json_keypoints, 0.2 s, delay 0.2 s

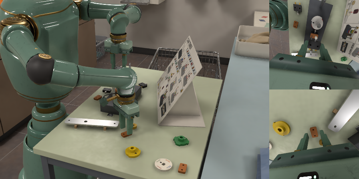R 515 -255 31, 0 0 -100, -77 64 0, 40. L 411 -34 187, 0 0 -100, 100 -7 0, 40. Base. Camera 814 -1149 662, -26 86 -44, 96 29 0
{"right": {"points": [515.5, -255.4, 151.1, 538.5, -274.6, 31.1, 492.5, -236.3, 31.1]}, "left": {"points": [411.3, -34.7, 307.2, 440.5, -36.4, 187.1, 381.1, -32.2, 187.3]}, "base": [0.0, 0.0, 0.000]}

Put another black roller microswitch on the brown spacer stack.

{"right": {"points": [515.5, -255.0, 151.3, 538.4, -274.1, 31.3, 492.4, -235.8, 31.3]}, "left": {"points": [411.8, -36.7, 284.3, 435.9, -38.9, 164.3, 387.5, -35.5, 164.4]}}
